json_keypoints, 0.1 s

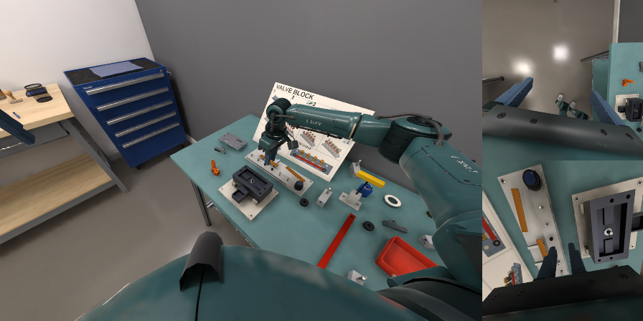R 532 -205 948, 0 1 -100, -57 82 1, 23. L 403 400 1209, 24 8 -97, 34 -94 0, 110. Base. Head -10 45. Camera 109 -14 1393, 70 -12 -71, -17 -98 0
{"right": {"points": [532.4, -205.3, 1067.9, 544.5, -222.3, 947.8, 519.9, -187.0, 948.1]}, "left": {"points": [374.0, 390.2, 1325.4, 425.2, 339.2, 1209.7, 381.1, 461.5, 1209.3]}, "base": [0.0, 0.0, 0.000], "head": [-0.176, 0.785]}

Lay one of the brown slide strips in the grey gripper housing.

{"right": {"points": [553.0, -233.3, 1054.1, 565.4, -250.8, 934.0, 540.7, -215.4, 934.1]}, "left": {"points": [374.2, 389.9, 1325.5, 425.4, 338.9, 1209.7, 381.2, 461.2, 1209.3]}, "base": [-0.1, 0.2, 0.000]}
